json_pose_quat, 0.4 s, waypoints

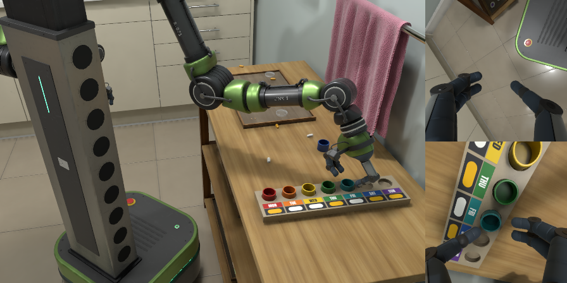R 140 -769 796, 4 3 -100, 27 96 4, 46, tips 0 -32 130, 12 31 130, -12 31 131. L 188 236 688, 34 5 -94, -93 -14 -34, 49, tips 0 34 146, 12 -33 147, -12 -33 147. Base. Camera -734 -982 1482, 67 49 -55, 58 -81 -3
{"right": {"position": [0.140, -0.769, 0.796], "rotation": [0.016, 0.139, 0.990, 0.017], "gripper": 0.046, "thumb": [0.000, -0.032, 0.130], "index": [0.012, 0.031, 0.130], "middle": [-0.012, 0.031, 0.131]}, "left": {"position": [0.188, 0.236, 0.688], "rotation": [0.132, -0.745, 0.644, -0.113], "gripper": 0.049, "thumb": [0.000, 0.034, 0.146], "index": [0.012, -0.033, 0.147], "middle": [-0.012, -0.033, 0.147]}, "base": [0.000, 0.000, 0.000]}

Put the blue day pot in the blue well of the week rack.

{"right": {"position": [0.279, -0.673, 0.802], "rotation": [0.004, 0.097, 0.995, 0.013], "thumb": [0.000, -0.032, 0.129], "middle": [-0.012, 0.031, 0.130]}, "left": {"rotation": [0.132, -0.745, 0.644, -0.114]}, "base": [0.000, 0.000, 0.001]}
